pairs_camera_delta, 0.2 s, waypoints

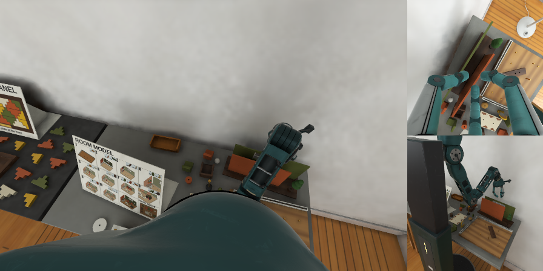R 290 71 670, 26 53 81, -28 84 -46, 26, tips 0 -23 152, 18 10 152, -18 10 152. Base. Camera 848, 0 -55 -83

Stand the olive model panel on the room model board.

position x=+1 y=-16 z=+15 rotation rx=-1.5 ry=-0.4 rz=+3.0 grip=-1 thumb thumb_x=+0 thumb_y=+1 thumb_z=-1 index index_x=+1 index_y=+0 index_z=+0 middle middle_x=-1 middle_y=+0 middle_z=+0 | base forward=+0 left=+0 turn_left=+0.0
